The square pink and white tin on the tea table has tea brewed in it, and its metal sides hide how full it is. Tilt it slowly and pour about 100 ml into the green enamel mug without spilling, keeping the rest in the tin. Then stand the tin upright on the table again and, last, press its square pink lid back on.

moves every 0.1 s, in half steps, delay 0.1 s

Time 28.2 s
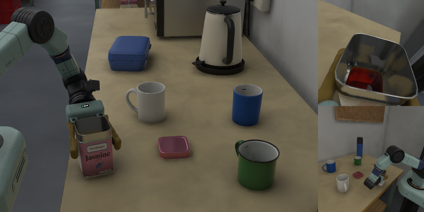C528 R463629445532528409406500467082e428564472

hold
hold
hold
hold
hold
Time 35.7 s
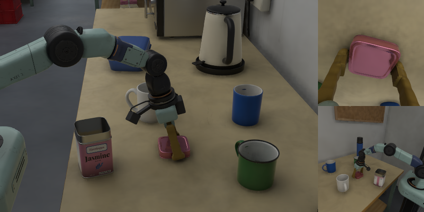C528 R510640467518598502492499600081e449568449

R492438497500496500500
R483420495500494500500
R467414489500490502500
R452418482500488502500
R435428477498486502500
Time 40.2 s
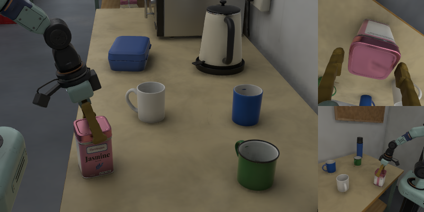C528 R464616450517598507467499594100e406533432

hold
R500496500
R500484500
R500468500
R500446498
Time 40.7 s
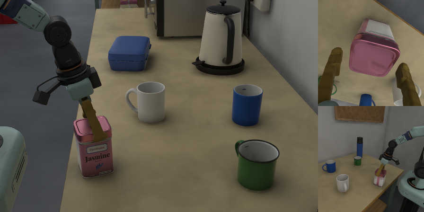C528 R464614450517598507467499594100e406533432

R498430498
R494422497
R490424498
R492440497
R494458497
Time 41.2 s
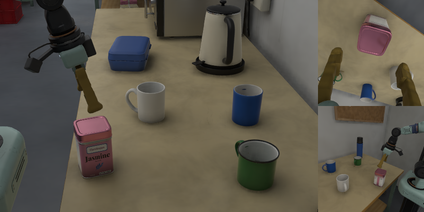C528 R462596449518598507467499594100e398533430

R498480498
R500494500
hold
hold
hold
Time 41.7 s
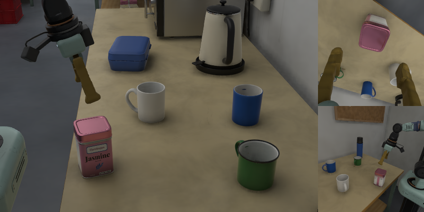C528 R462592449517598507467499594100e397533429

hold
hold
hold
hold
hold
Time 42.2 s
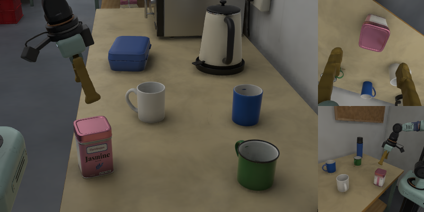C528 R462592449517598507467499594100e397533429

hold
hold
hold
hold
hold
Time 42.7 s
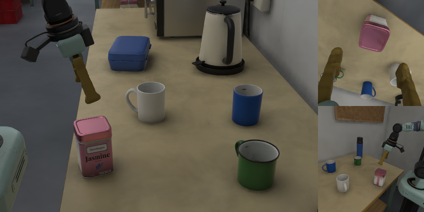C528 R462592449517598507467499594100e397533429

hold
hold
hold
hold
hold
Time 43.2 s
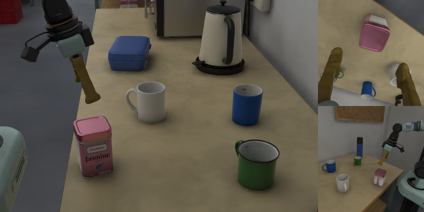C528 R462592449517598507467499594100e397533429

done
